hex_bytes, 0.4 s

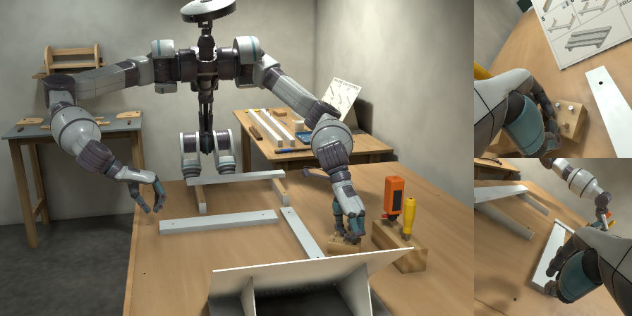R -305 617 1383, 19 98 3, 97 -20 16, 8, tips 22 44 154, 30 73 155, 6 72 154. L 309 665 1218, 0 100 0, -41 0 91, 0, tips 24 -43 133, 27 -70 135, 8 -55 93. Base. Camera 1496, -1 31 95, 100 3 0

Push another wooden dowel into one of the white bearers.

800800800800800800EE9800800800800800800800800800800800800800800800FEE80A7E67EE80781B7EF8017FF7E7800800800
